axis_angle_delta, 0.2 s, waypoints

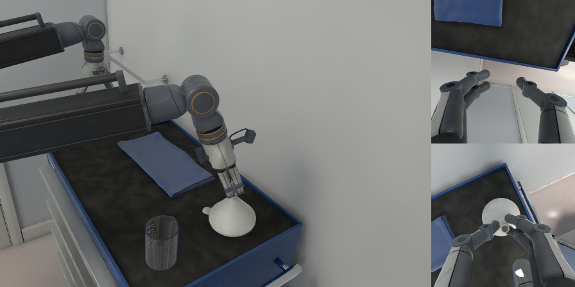R 762 -449 139, 36 -14 -92, -37 -93 0, 7, tips 0 -14 145, 12 11 147, -12 9 147. L 670 147 121, -1 0 -100, -99 -12 1, 45, tips 0 31 146, 12 -30 147, -12 -30 146. Camera 325 -891 603, 56 66 -50, 80 -60 10

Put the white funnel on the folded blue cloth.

right position: 0.3 10.2 0.9; rotation: -0.03 0.23 0.97 4.6; gripper: 0.0; thumb: 0.0 1.2 -0.5; index: 0.0 -1.0 -0.4; middle: 0.0 -0.8 -0.4
left position: 0.0 0.0 0.0; rotation: -0.97 -0.04 -0.22 0.1; gripper: 4.5; thumb: 0.0 0.0 -0.1; index: 0.0 -0.1 0.0; middle: 0.0 -0.1 0.1
